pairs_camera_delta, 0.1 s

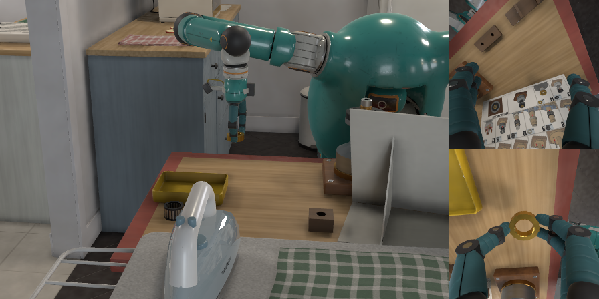R 28 -39 1556, 1 94 35, 16 -35 92, 34, tips 0 -27 145, 12 25 147, -12 24 146. L 631 -107 1375, 0 94 35, 70 25 -67, 126, tips 0 75 145, 12 -74 147, -12 -74 147. Camera 610, 0 -94 -35

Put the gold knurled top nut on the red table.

R: position x=-19 y=+31 z=+20 rotation rx=+0.0 ry=+5.6 rz=+2.1 grip=-15 thumb thumb_x=+0 thumb_y=+28 thumb_z=-11 index index_x=+0 index_y=-23 index_z=-8 middle middle_x=+0 middle_y=-22 middle_z=-8 | L: position x=+0 y=+0 z=+0
